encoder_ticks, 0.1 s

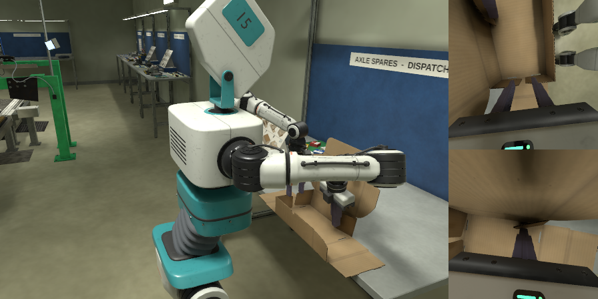R joints 94 30 -113 103 75 -58 81, 489 -82 40, 24 13 -96, -1 -99 -14, 0. L joints 97 31 -106 105 90 -75 -17, 438 111 85, 4 0 -100, -100 1 -4, 46. Torso joints 363. Base. Camera -296 -893 700, 36 87 -34, 92 -39 0
3115,2384,763,3223,2905,1389,2967,0,3150,2400,837,3244,3075,1191,1853,46,363,0,0,2048

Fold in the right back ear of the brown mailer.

3149,2453,796,3270,2990,1390,2907,0,3139,2400,830,3241,3072,1198,1851,48,362,0,0,2048
